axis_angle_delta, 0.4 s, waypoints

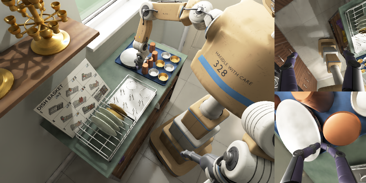R 150 -607 890, -6 -39 -92, 30 87 -39, 0, tips 0 -7 145, 0 7 146. L 440 172 1338, 0 0 -100, 0 -100 0, 126, tips 0 75 146, 0 -74 147. Base. Camera 614 93 1848, -30 -44 -85, -84 55 1

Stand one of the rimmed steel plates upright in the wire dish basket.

right position: 0.9 0.9 -0.3; gripper: 0.0; thumb: 0.0 1.1 -0.5; index: 0.0 -1.8 -0.9
left position: 0.0 0.0 0.0; rotation: -0.82 -0.56 0.10 0.1
base: 0.0 0.0 0.0
